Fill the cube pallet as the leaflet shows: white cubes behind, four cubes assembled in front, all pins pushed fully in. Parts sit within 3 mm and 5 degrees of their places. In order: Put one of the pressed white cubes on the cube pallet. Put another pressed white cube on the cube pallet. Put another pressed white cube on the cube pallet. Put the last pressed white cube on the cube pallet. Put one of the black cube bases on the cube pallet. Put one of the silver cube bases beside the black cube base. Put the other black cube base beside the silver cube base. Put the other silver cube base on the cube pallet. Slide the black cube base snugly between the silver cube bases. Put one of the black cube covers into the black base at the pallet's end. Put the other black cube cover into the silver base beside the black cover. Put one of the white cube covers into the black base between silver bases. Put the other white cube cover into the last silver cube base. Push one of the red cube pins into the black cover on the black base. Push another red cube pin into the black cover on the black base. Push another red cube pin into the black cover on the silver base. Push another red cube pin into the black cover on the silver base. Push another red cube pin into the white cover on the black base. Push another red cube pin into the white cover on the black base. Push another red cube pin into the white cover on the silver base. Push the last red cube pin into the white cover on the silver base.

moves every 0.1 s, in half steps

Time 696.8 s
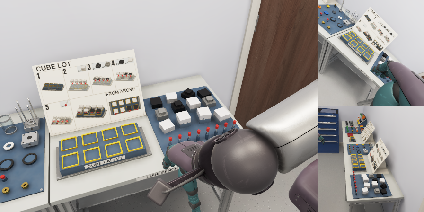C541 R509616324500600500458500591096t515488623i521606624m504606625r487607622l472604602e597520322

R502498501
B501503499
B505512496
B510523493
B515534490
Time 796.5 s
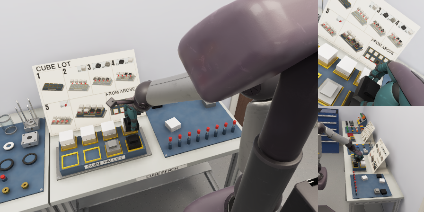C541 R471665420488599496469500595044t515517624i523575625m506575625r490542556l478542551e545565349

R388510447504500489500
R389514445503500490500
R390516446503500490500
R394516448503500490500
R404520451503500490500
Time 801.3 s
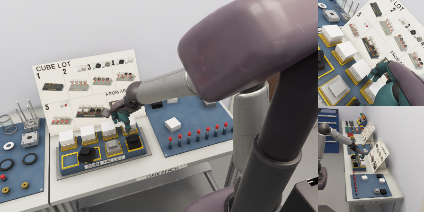C541 R462670421501600499438501579058t515510624i524583625m506583625r490540566l479539559e541568358

R592504560500466500500e559500539
R594504561500466500500e561502542
R596504562500464500500t500499500m500501500e560506544
R601504565502462501500e560510548
R608504569502460501500i500501500m500501500
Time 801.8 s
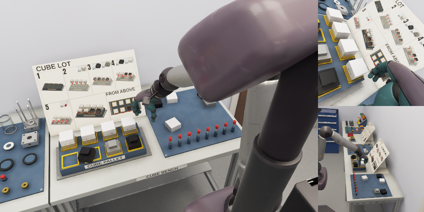C541 R486671437501600499418501557059t515510624i524584625m506584625r490540566l479539559e554569368

R615504573501456503500
R621506579499454502500t500499500m500501500
R624506581500454500500
R624508581500454500500t500499500i500501500m500501500
R625506579500454500500
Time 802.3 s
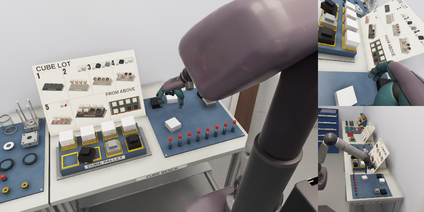C541 R512673455500600500403500525061t515509624i524585625m506585625r490540566l479539559e570576382

R625508579500454500500t500499500i500501500m500501500
R624508581500454500500
R622508580500456500500t500499500i500501500m500501500
R621508579498456499500
R613510572498458499500t500499500m500501500
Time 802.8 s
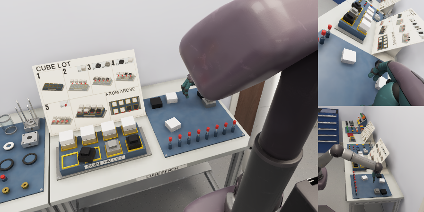C541 R540674474500600500401500489063t515508624i524586625m506586625r490540566l479539559e582592400

R597514561498464499500
R575522546500472500500
R546534529501484498500
R524540514
R509528505
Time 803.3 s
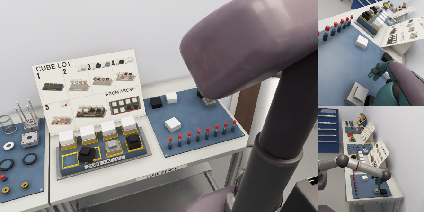C541 R556681484500600499405500470064t515507624i524586625m506587625r490540566l479539559e585608411

hold
R499500497500500500500
R499498497
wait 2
R498514496
R496530495502500501500
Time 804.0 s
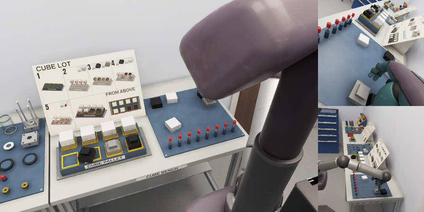C541 R556682484500600499405500470064t515507624i524586625m506587625r490540566l479539559e586609412

R497544494
R498548496
R499544497
R501534498
R501520498
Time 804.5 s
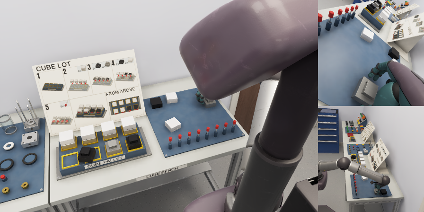C541 R555692484500600500405500470064t515507624i524586625m506587625r490540566l479539559e587612413

hold
hold
R499498497t500506500i500494500m500494500
Rt500512500i500487500m500488500
Rt500512500i500488500m500488500
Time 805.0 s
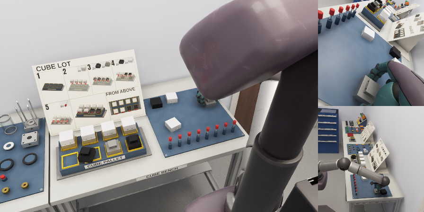C541 R556694484500600500405500470052t515513624i524580625m506581625r490540566l479539559e587613413

Rt500501500i500499500m500499500
Rt501508499i500498500m500498499r500500499l500500499
Rt502520496i499492498m500493497r500500497l500500497
Rt502531492i499485497m499486495
Rt502528493m499486496r500500497l501500497
Rt502531492i498482497m499484496r500500497
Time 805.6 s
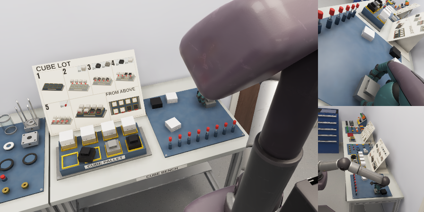C541 R556694484500600500405500470044t515518624i524577625m506577625r490540563l479539557e587613413

Rm500484496r500500497l501501498
Rr500500497l500500498
Ri499483497r500500497l500500498
hold
Rr500501498l500501498
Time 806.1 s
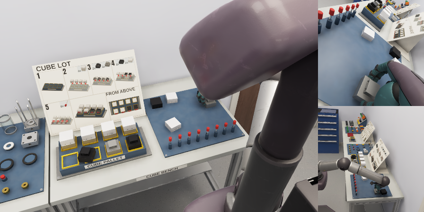C541 R555694484500600500405500470044t515517624i524576625m506576625r490540559l479540553e587613413

R499494497
R499472497
R498444496r499501499l500501499
R485418489
R468408479
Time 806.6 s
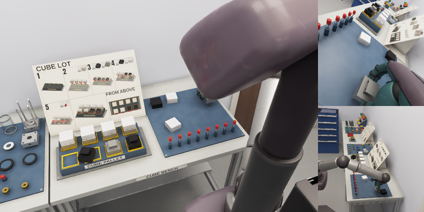C541 R554684483500600500405500470044t515517624i524576626m507576625r490541557l478542551e586609411

R440422460r500501499
R415444446
R397468434
R390478430e462440462
R389484429
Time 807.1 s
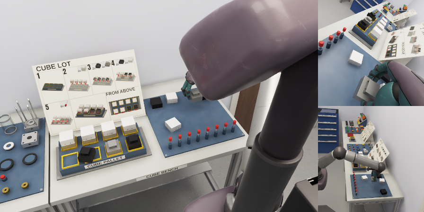C541 R533674470500600500405500470044t515517624i524576626m507576625r490542556l478542551e580594403

R389484429
R389486429
R389484429
R389486429
R389484429
